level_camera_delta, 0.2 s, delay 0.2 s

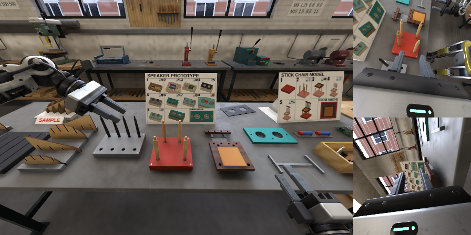R 329 348 195, 0 0 100, 0 100 0, 38. L -188 212 321, 76 65 1, 1 1 -100, 40. Base. Head 0 35. Camera 1285, 0 57 82, 100 0 0

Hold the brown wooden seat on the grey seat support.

R445533494500500500496 B500500500
